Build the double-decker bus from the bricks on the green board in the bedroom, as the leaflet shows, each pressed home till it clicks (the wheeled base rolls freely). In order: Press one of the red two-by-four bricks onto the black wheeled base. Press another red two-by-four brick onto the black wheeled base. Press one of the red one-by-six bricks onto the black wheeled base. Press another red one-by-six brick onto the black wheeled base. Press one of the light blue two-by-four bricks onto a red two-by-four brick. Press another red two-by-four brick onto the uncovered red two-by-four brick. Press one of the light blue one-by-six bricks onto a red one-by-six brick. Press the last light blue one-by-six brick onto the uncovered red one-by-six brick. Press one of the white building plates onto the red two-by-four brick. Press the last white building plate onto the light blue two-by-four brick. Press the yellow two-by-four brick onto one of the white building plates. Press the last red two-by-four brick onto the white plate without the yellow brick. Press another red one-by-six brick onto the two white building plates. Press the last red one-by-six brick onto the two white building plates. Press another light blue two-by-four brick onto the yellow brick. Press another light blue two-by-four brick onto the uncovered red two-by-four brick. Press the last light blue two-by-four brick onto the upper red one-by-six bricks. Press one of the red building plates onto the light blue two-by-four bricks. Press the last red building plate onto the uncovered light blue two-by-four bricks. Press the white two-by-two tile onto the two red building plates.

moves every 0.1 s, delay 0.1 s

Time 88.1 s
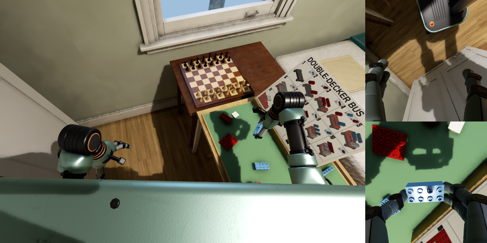C563 R589672326501600500557499582057t500461645i512535646m488535646e590620244 L438653288500600500461500408126t500575645i512426647m488426647e424620215

R488493446500517500500
R487495445499518500500
R488497447499518500500
R487499447500517501500
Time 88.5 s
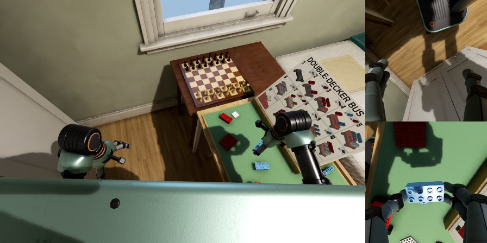C563 R585670307501600501574499568057t500461645i512535646m488535646e595618228 L438653289500600500461500408126t500575645i512426647m488426647e424620215

R487500447500517501500
R487502446500517500500
R488504449500517500500
R489506455500515500500
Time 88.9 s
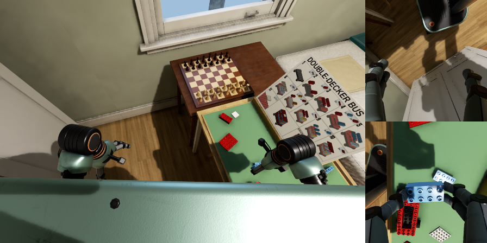C563 R579670283501600501589499545057t500461645i512535646m488535646e599607203 L438653289500600500461500408126t500575645i512426647m488426647e424620215

R492507465499511500500
R495509479499507500500
R498507489
R499504496
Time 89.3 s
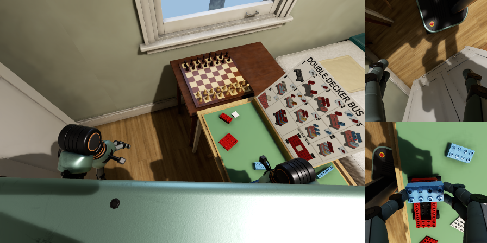C563 R577673271501600500595499532057t500461645i512535646m488535646e597603196 L438653289500600500461500408126t500575645i512426647m488426647e424620215

R500501499500500500500
hold
hold
R501507498
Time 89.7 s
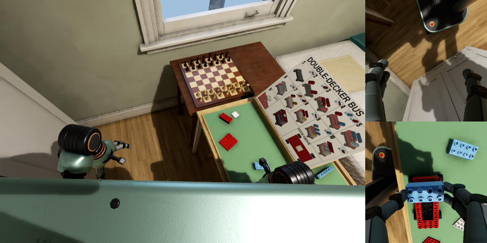C563 R576674270501600500595499531057t500461645i512535646m488535646e596602194 L438653289500600500461500408126t500575645i512426647m488426647e424620215

R503515497500501501500
R502514498
R501507499501500500500
R500502500
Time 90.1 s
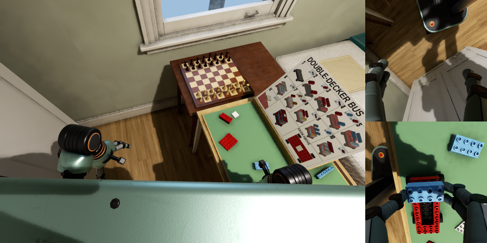C563 R577679269500600500595500531057t500461645i512535646m488535646e595603194 L438653289500600500461500408126t500575645i512426647m488426647e424620215

hold
hold
R499500501
R499501501
R499502501
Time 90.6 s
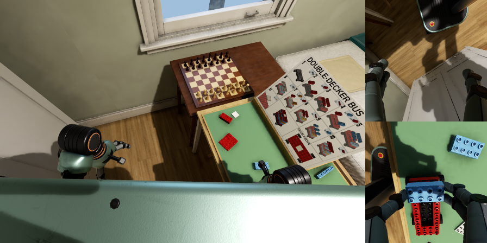C563 R577679269501600501595499531057t500461645i512535646m488535646e594603193 L438653289500600500461500408126t500575645i512426647m488426647e424620215

R499503500
R499503500
R500504500
R500506499
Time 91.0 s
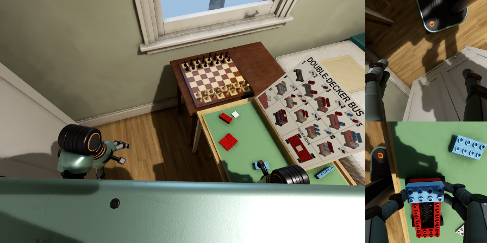C563 R577681269501600501595499531057t500461645i512535646m488535646e593604193 L438653289500600500461500408126t500575645i512426647m488426647e424620215

R500508499
R500510499
R501512498
R501511498
